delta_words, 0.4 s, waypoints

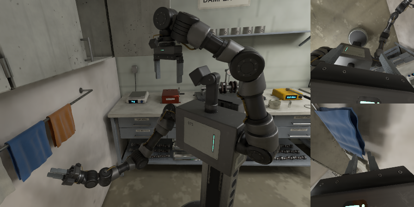R -555 591 642, -71 -61 -35, -66 74 6, 30. L 43 142 645, 0 100 0, -65 0 76, 110. Camera 1611, -2 36 93, 100 6 0

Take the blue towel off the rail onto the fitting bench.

R left 34 up 42 away 1 ccw 1 L right 0 tipaway 0
